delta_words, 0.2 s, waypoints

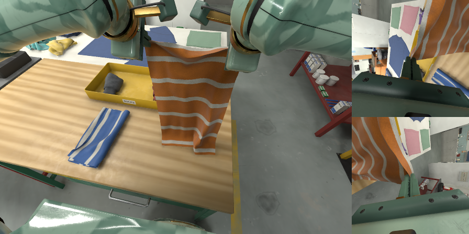R 136 181 343, 15 62 77, 12 -78 61, 2. L -76 182 386, 15 63 77, -11 78 -62, 2. Base. Head 10 52. Camera 1405, 0 79 62, 100 0 0

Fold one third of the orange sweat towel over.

R up 35 away 3 tipaway 5 tipright 1 close 2 L right 1 up 35 away 3 tipaway 5 tipright 1 close 2
